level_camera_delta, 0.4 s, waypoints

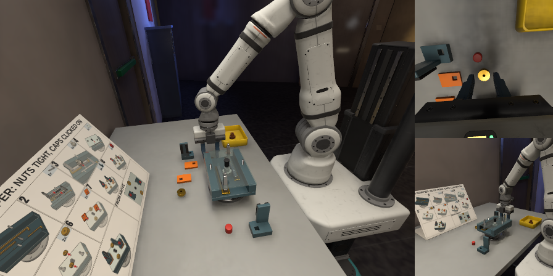R -15 439 614, 0 100 0, 99 0 14, 39. Base. Camera 474, -3 51 86, 100 6 0

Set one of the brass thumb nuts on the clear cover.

R500516501 B500500500
